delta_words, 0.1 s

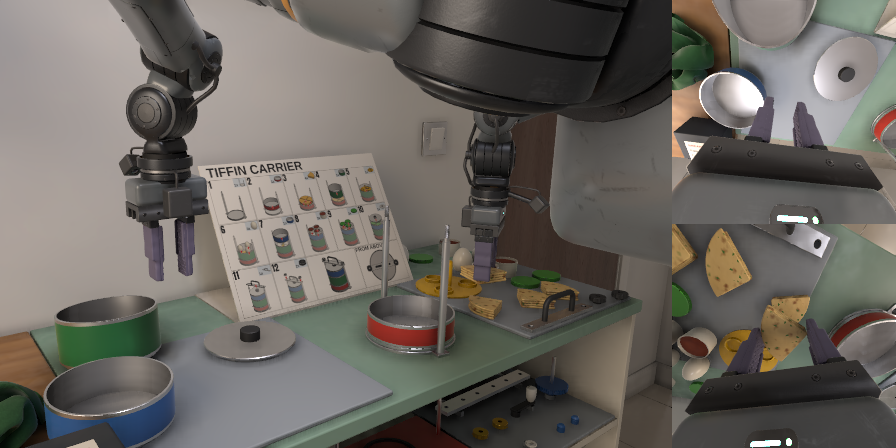R 278 327 1049, 0 100 0, -37 0 -93, 60. L -221 243 771, 0 100 0, 80 0 60, 30. Base. Camera 414, 0 23 97, 100 -1 0

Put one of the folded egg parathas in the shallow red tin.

R left 38 down 2 near 20 ccw 4 close 4 L right 0
